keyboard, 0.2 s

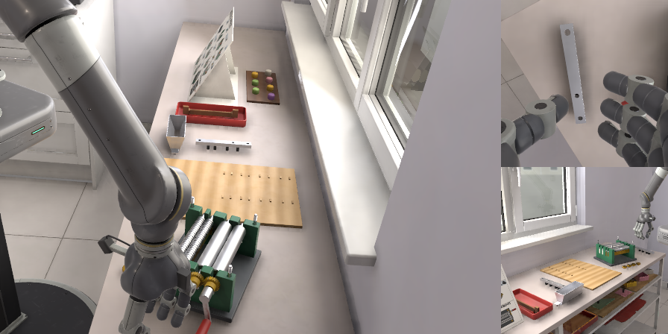R -96 720 594, -1 100 1, 44 0 90, 33, tips 0 -29 176, 30 27 178, 0 27 178, -30 27 178. Base. Camera 858, 6 54 84, 99 -10 0

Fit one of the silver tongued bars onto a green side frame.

> a5 f39 s9 q6
